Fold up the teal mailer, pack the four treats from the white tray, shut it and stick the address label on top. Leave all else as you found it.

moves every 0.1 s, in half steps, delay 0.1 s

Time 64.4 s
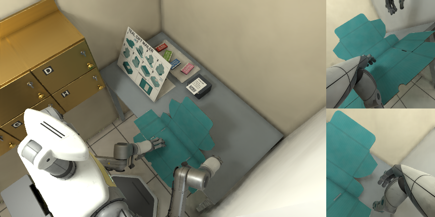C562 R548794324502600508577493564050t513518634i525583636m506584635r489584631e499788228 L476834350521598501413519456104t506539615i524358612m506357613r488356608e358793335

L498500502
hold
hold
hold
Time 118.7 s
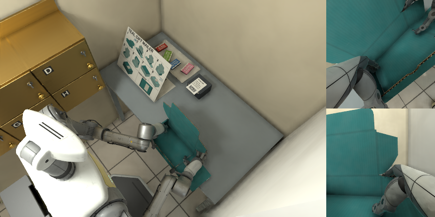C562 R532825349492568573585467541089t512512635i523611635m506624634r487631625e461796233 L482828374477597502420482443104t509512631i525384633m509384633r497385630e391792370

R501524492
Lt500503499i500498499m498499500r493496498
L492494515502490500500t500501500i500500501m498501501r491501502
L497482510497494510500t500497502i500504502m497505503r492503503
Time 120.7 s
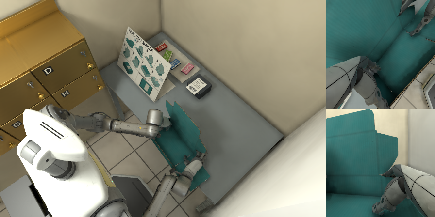C562 R532825349492568573585466541089t512512636i523611635m506624634r487631625e461796233 L486820380463593499414465462104t509509633i525390636m506388635r492390631e401788378

L493518507507496495500r492495499
L495520507505496495500m500501500r494497500
L495518509t500491502i500502500m500503500r496503501
Lt500487503i500503501r498504501
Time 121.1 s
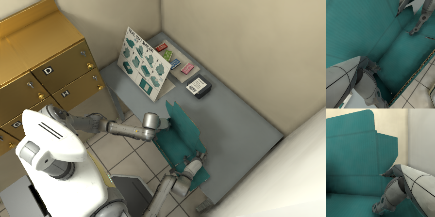C562 R532825349492568573585466541089t512512636i523611635m506624634r487631625e461796233 L485822380468595503412471462104t508514632i525390636m506389635r491389631e398788378

Lt500486504i500502501
Lt500485504i500501500m500502501r497504501
L495508507499496504500t500483504
L495504509495496509500t500485504
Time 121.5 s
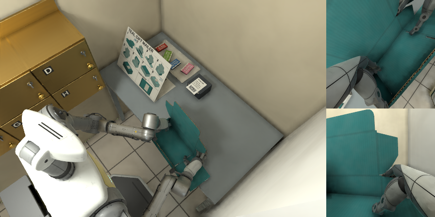C562 R532825349492568573585466541089t512512636i523611635m506624634r487631625e461796233 L485822380468595503412471462104t508513632i524395637m507392636r492389630e398788378

L497498510490498517500t500489503i500497500m500499500
L500492512487498520500t500492502i500496499
L502490512487498520500t500495501i500497499m500498499
L501494510492498515500t500495501i500499500m500499500
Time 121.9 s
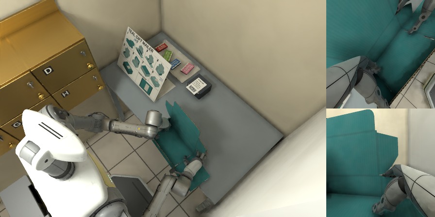C562 R532825349492568573585466541089t512512636i523611635m506624634r487631625e461796233 L485821380458590496416459465098t509507634i524394637m507391636r492388630e405787379

Lt500497501r497499501
L495500507500496502500t499504499i501495499m500498500
L500500500500500500500r497499501
Lr496500501
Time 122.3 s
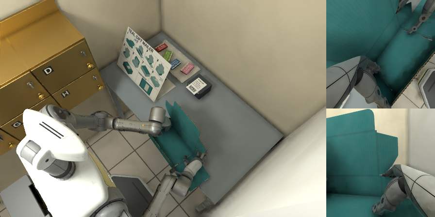C562 R532825349492568573585466541089t512512636i523611635m506624634r487631625e461796233 L486820380454589494417455467100t509506634i525391636m507390636r492388631e407786379

Lr496500501
L498500502r495499501
hold
hold
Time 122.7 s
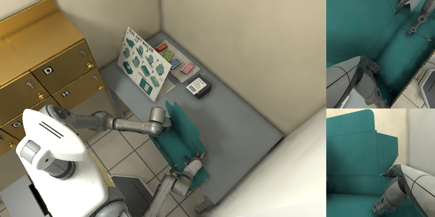C562 R532825349492568573585466541089t512512636i523611635m506624634r487631625e461796233 L486820380454589495417455468102t509508633i525391636m507389636r489388632e407786379

L495502507500496502500r496500500
L492502511500492502500
L490502511502492502500r495501499
hold
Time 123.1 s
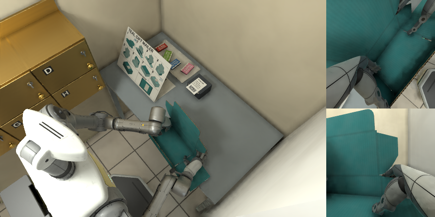C562 R532825349492568573585466541089t512512636i523611635m506624634r487631625e461796233 L486820380454589493418455466102t509508633i525391636m507389636r491387631e407786379

hold
L498500512501496504500t500499500i500497499r494499500
L502498514501498508500t501495500i500500499m500504499r497502501
L504496515501498508500t501495500i500501499m500504499r497505501
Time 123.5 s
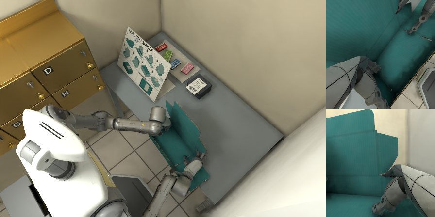C562 R532825349492568573585466541089t512512636i523611635m506624634r487631625e461796233 L486819381452587493418452468099t509506634i525392636m507390635r492388630e408786380

L506494513501498508500t501495500i500501499m499505500r496507501
L506494513501498508500m499505501
L506492513501500508500i500496498r496506501
Li500494498
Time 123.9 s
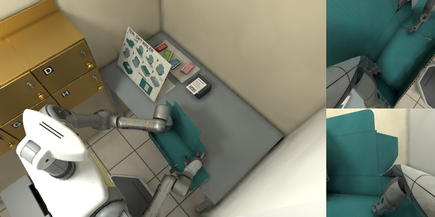C562 R532825349492568573585467541089t512512636i523611635m506624634r487631625e461796233 L487818382446584493421447470089t510501634i525397637m507396635r493393631e413784381

L499496510504496501500t500492501i500495499
Lt501482501i500501500m500504500
Lt501473500i500508502m499508500
L497498508505496497500t500482499i500507501r495505500
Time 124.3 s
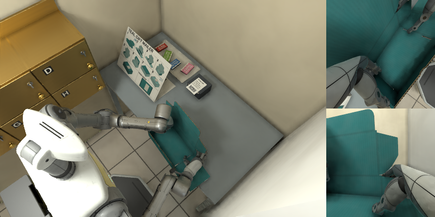C562 R532825349492568573585466541089t512512636i523611635m506624634r487631625e461796233 L488818382446584493421446470068t513484635i524400638m507400636r493393631e413784381

L501498504504496484500t501478495i500513499m499512499r495509500
L504496501502496472500t501476493i499518497m499515498r495512500
L503496494503496466500t501479493i499517496m500515498r497513500
L505498491501496464500t501482494i500519495m500518498r498513500
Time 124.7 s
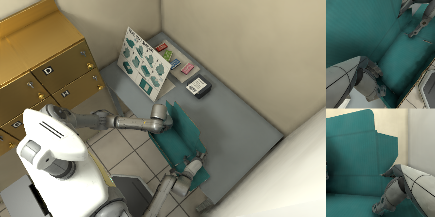C562 R532825349492568573585467541089t512512636i523611635m506624634r487631625e461796233 L489818381461592493413461469022t518456629i523420636m506417634r489404631e406786380

L505500491501498462500t496523506i501499500m500502502r499515500
L505502491501498462500t495527507m500497502r500511500
L508504489499500464500r500506500
L510508489497502465500r500501500
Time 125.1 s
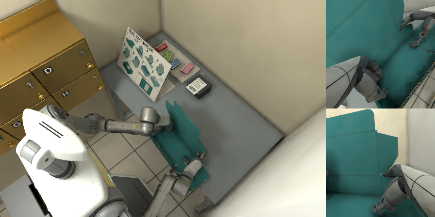C562 R532825349492568573585466541089t512512636i523611635m506624634r487631625e461796233 L492819379488599493406486469041t514477634i524420636m506420635r489419631e393790376

L514520490496504471500
L517532490497502477500
L519540495500500488500
L517542496
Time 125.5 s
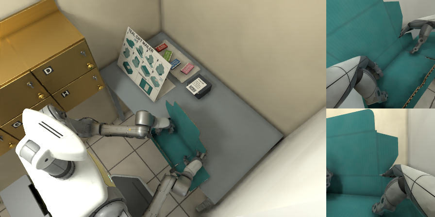C562 R532825349492568573585466541089t512512636i523611635m506624634r487631625e461796233 L496826377504600491404501471043t514479634i524420636m506419635r489419631e387792371

L512536498500500498500
L504530499
L500528500
L500524498
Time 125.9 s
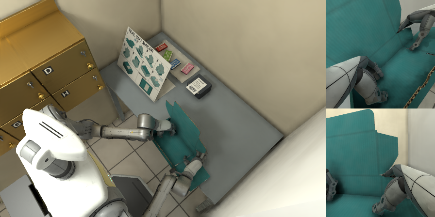C562 R532825349492568573585467541089t512512636i523611635m506624634r487631625e461796233 L498833377505599491404502471043t514479634i524420636m506420635r489419631e387792369

L498516498
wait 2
Lm500499502
L498518498
L498522498m500498502
Lt500500501
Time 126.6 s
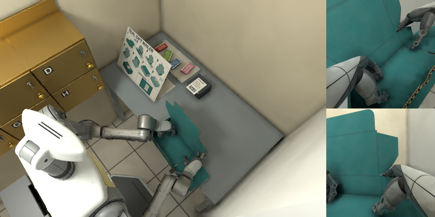C562 R532825349492568573585466541089t512512636i523611635m506624634r487631625e461796233 L498833377505600492404503471043t514479634i524420636m506421634r489419631e387792369

L496524497
Lm500497503
R499526494
Lm500496503
R503524492494498499500t499492499i501501500 L496526497
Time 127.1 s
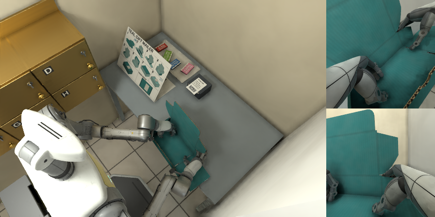C562 R532825349492568573585466541089t512512636i523611635m506624634r487631625e461796233 L498833377505600492404503471043t514479634i524420636m506421635r489419631e387792369

R507518491489498507500t500499500i500500501 L496528497
R517508490484502510500i499500500 Lm501495503
R531496494483506508500i499500500m500501499r500501499
R540480489482508502500t499496500i499502499m500502498r500502498e520502513
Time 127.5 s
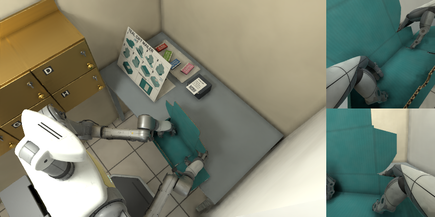C562 R535826348488574566588477542089t512512636i523611635m506624634r487631624e464796235 L499833377505600492404503471043t514480634i524420636m506422635r489419631e387792369

R546466474476508495500t499493500i500503498r500501499e540496491 Lt500499500m501493503
R548456458471506490500t497482498i501510495m500500498r501498499e554492471 L494526497
R548446442471502488500t497478495i502512494m500500497r502500498e560486458 Lm501492503
R528444431471498488500t498481494i502509494m500502495r501503496e548484448
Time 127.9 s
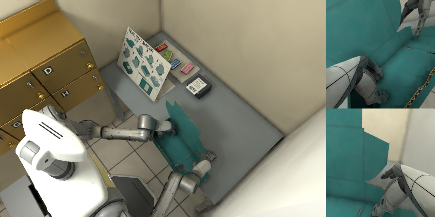C562 R546818339496586551589480542104t510495634i523616633m506625631r488631623e474794229 L499833378505600492404503471043t514480634i524420636m506422635r489419631e387792369

R495446431470496486500t498482493i501513491m500506493r501504494e523484447 Lt500498500
R458456440472494484500t498484494i501514489m500508492r500506492e493488451 Lm501491504
R424468453474492482500t498485494i501514489m500510492r501507492e461492458 Lm501490504
R407472459476492483500t499489492i500512489m500510491r500507493e444494464
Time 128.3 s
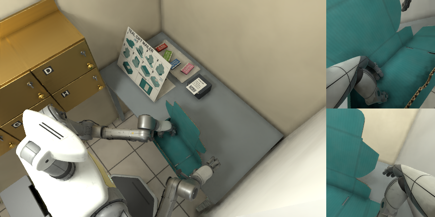C562 R539809324505595532584478549104t507474626i525633621m506634621r488638614e473792219 L499833378505600492404503471043t514480634i524420636m506422635r489419631e387792369

R402474460478492485500t499490491i500510490m500509491r500505495e438492465
R423482469483494490500t499492493r500503497e451494473 Lt500498500m501489504
R463492487491496495500t500494495e477496489 Lt500498500
Re496500497
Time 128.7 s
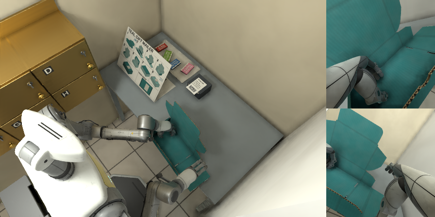C562 R523805317514597521580477555104t506462617i525642612m506643612r489643609e463791213 L498833377506600492404503471043t514479634i524420636m507420635r489419631e387792369

Lm500489504
hold
L496528497
Lm501488504
R502504502
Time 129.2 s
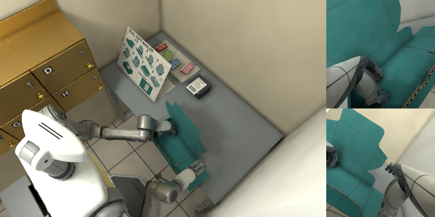C562 R523805317513597521580477555104t506461615i525643612m506643612r489643609e463791213 L498833377506600492404503471043t514479634i524420636m506421635r489419631e387792369

R502504502 Lm501488504
Lm501487505
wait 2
Re520496487
Re557484467 Lm500486504
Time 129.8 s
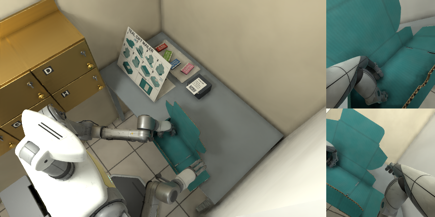C562 R523806318513597521580477555104t506461615i525643612m506643612r489643609e465790212 L498833377506600493404504471043t514479634i524420636m507421635r489419631e387792369

Re582476459 Lt500498501
Re592470460 Lm500485504
Re596466465
Re595460473
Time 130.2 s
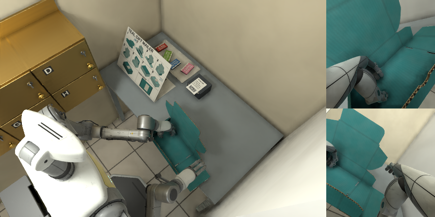C562 R523806318514597521580477555104t506461615i525643612m506643612r489643609e484784204 L498833377505600492404503471042t514478635i524420636m506420635r489419631e387792369

Re592458478 L498526500t500499500
Re562470488 Lm501485504
hold
L496526497m501484504
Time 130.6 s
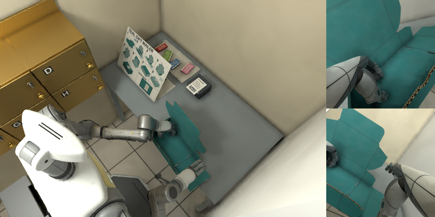C562 R524806317513597521580477555104t506461615i525643612m506643612r489643609e497778202 L498833377505600492404503471043t514479635i524420636m506421635r489419631e387792369

hold
Lm501484504
R500502502i500498502m500498502r500498502 Lm501484504
R497512508502502498500t500502501i500495505m500495505r500495505
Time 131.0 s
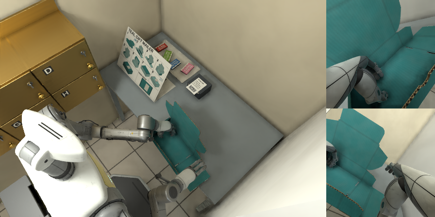C562 R523806318513597521580477555104t506461615i525642612m506643613r489643609e497778202 L498833377505600492404503471042t514478634i524420636m506420635r489419631e387792369

R494522517503504496500t501506504i500492508m500492508r500491508 Lt500500499m501483504
R491526521503504496500t501508508i500490509m500490509r500490509
R491528519503504494500t501512509i500489509m500489509r500489509
R494528517503506494500t501511507i500489508m500489508r500489508e478516515
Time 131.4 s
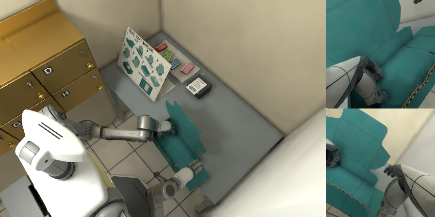C562 R522811321517596522581473552104t506470623i525631623m506631623r489631620e491782205 L498833377506600493404504471043t514479633i524420636m507420635r489419631e387792369

R493528519505506495500t501512505i500489508m500489508r500489508
R500532528505506495500i500496503m500495503r500495503 Lt500499501m501482505
R509534538503508496500i500496503m500496503r500496502 L498526498
R526524544500510500500t500502500 Lm501482504
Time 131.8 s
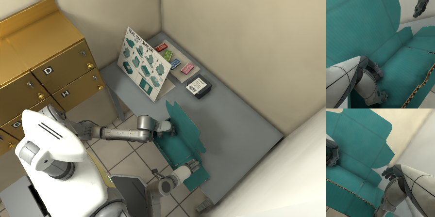C562 R522818327522595524582469547104t508483629i525622629m506622630r489621626e486787211 L498833377506600493404504471043t514479634i524420636m507420635r489419631e387792369

R544512546500512502500t498496499i500494503m500496502r500499501e516518561
R548506545500520502500t499510503i500487504m500492502r500494504e513520570 Lm501482504
R543504542497528504500t500504501i500501500m500500499r500500501e499524581 Lm501481504
R530508530494522511500i500505498m500503499r500501499 Lt500500501
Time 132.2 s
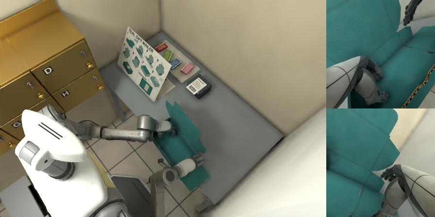C562 R532820337523595520589471535104t508485630i525613633m506616632r489617629e488791227 L498833377506600493404503471043t514479634i524420636m506420635r489419631e387792369

R516514514491512523500r500503498
R508518503490506529500 L498528498t500501500
R504518499490502531500
R502512500491500519500 L498526498
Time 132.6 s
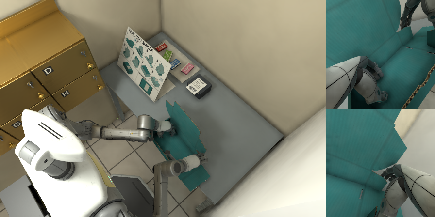C562 R534824338504599512595492531104t508483629i525619631m506620631r489620627e490792234 L498833377506600493404503471043t514479634i524420636m507420635r489419631e387792369

hold
R500500502500500502500 Lm500480504
R500500500
hold
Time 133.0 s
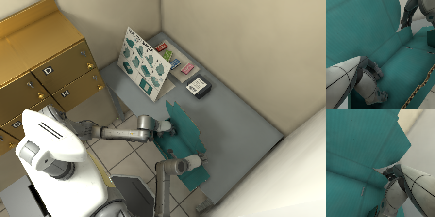C562 R533824338501599511595496531104t508484629i525619631m506620631r489620627e490792235 L498833377506600493404503471043t514479634i524420636m506420635r489419631e387792369

hold
hold
R492500497t500503502i500497502m500497502r500497502 Lm501479505
R485500490498500502500t501506504i500494504m500494504r500494504 Lt500501501
R482500487t501509504i500491504m500491503r500491503
